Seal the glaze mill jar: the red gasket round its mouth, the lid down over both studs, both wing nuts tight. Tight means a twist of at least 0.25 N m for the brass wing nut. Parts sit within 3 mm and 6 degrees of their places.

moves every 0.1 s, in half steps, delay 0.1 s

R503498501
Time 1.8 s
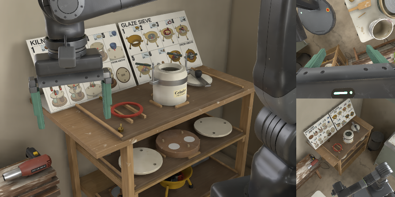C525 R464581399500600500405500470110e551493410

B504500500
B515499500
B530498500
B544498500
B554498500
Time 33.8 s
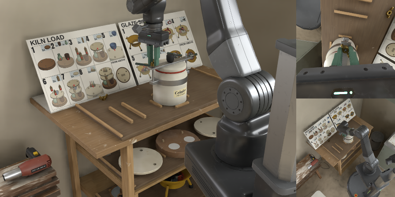C525 R502617575500600500424500564017e531504506

hold
R501502497500502500500
hold
R501502497500500500521
hold
hold
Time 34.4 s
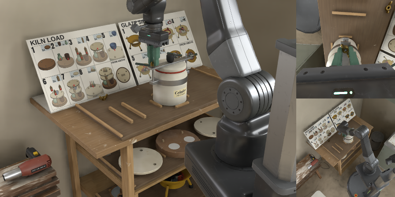C525 R502617575500600500427500568017e531504507

hold
R499498496
R479500488
R458500482
R453500490
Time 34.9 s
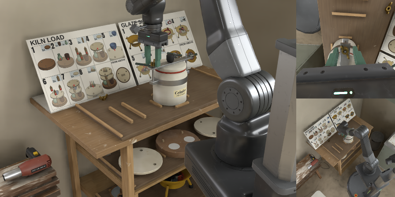C525 R499618574500600500427500568038e529505506

R461500509
R476500529
R493498542
R514498544
R531498538
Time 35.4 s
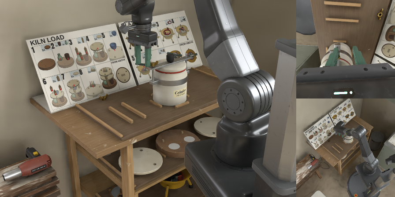C525 R492618579501600499427501568038e526508511

R544496526
R551496509
R544496486
R530498469
R511498456
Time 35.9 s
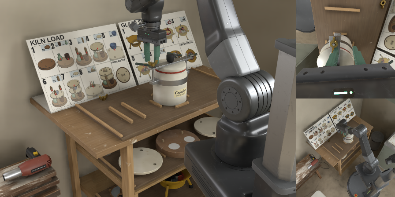C525 R502618582500600500427500568037e531506510

R490498451
R469498457
R456500468
R455500490
R461500511
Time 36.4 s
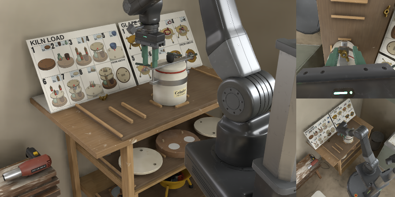C525 R496618573500600500427500568038e528505506

R476500531
R491500543
R514498548
R533500544
R547498527
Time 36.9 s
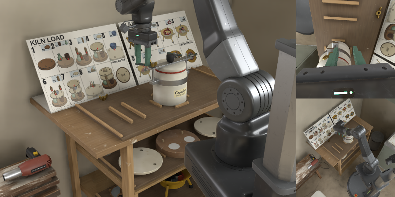C525 R493618582500600499427501568038e526509512

R551498507
R542498482
R529498465
R510498455
R492500450
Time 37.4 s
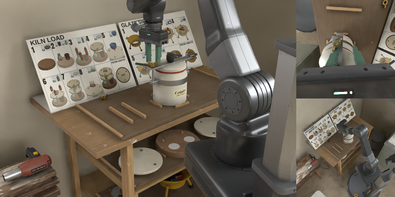C525 R503618580500600500427500568037e531505509

R471500457
R458498467
R455498490
R459498511
R475500531
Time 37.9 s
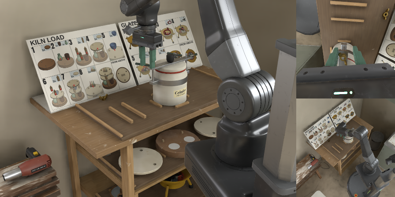C525 R494618573501600500427501568038e527506507

R493500542
R516498548
R533498544
R545498529
R549500509
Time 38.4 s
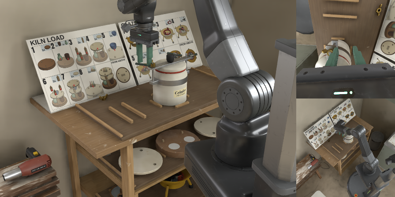C525 R495618583500600499427501568038e527509513

R543500484
R531498467
R511496456
R491496454
R488498470
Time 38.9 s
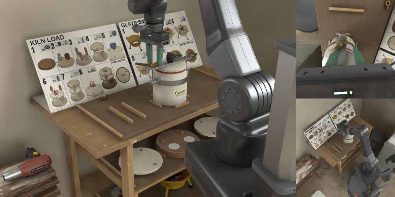C525 R502618578500600500427500568037e531505508

hold
hold
hold
R481500487
R462500479
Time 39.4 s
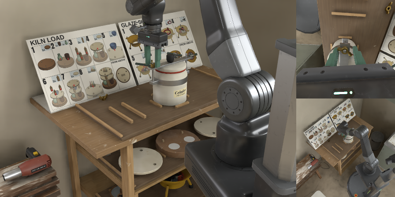C525 R501618575500600500427500568038e530505507

R454498488
R461496511
R476498531
R491498543
R513496546
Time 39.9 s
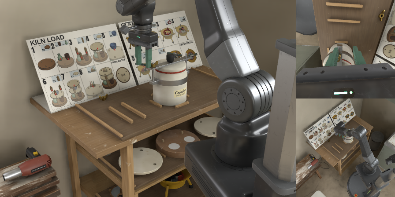C525 R492618577501600499427501568038e526508510

R532496540
R544496526
R549498507
R541498484
R529498467
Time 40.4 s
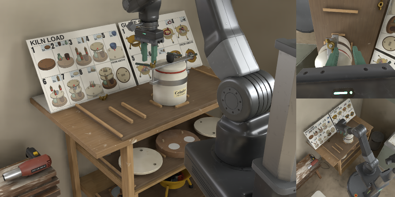C525 R500618584500600500427500568037e530507512

R508498455
R491498453
R488500468
hold
hold
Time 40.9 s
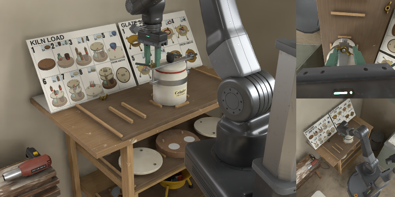C525 R501618575500600500427500568038e531505507

hold
R501498497
hold
hold
R499498496
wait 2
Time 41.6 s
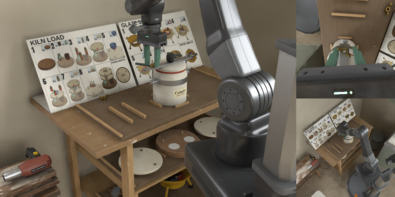C525 R500618575500600500427500568038e531505507

hold
R499478498
R497460499
R482460504
R463476510
R434504517
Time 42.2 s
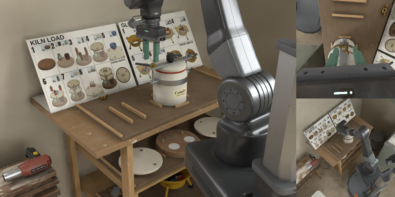C525 R498612575500600500427500568038e530504505

R413530522
R402548528
R399556531
R401562530501502502500
R406568527
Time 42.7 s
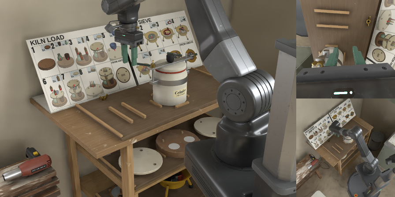C525 R473622583501600499427501568038e513518516

R415576524
R425584520
R441582513
R456572506
R474554504
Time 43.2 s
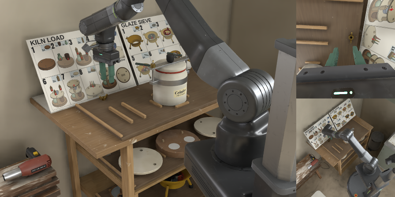C525 R453643588501600499427501569038e497536524

R487538504
R496518501
hold
hold
hold
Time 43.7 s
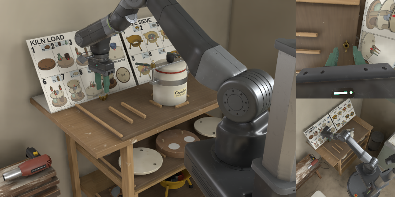C525 R450650589500600500427500569038e495540525

hold
hold
R503498501
hold
R504498501
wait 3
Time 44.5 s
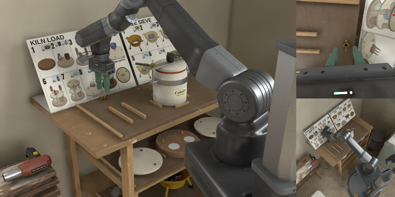C525 R450650589500600500427500569038e495540526

R502524499
R500546500
R500550500
R501534497
R501516497
R502504499
